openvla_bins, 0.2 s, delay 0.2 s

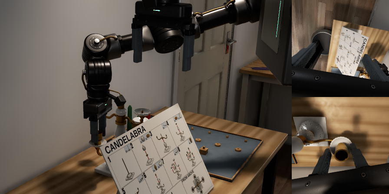R -150 122 1339, -3 95 30, -32 28 -90, 46. L 32 -77 891, -3 95 30, -83 -19 52, 110. Camera 1507, 3 -95 -31

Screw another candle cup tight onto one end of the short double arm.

128 128 128 128 128 128 106 128 128 128 128 128 128 255
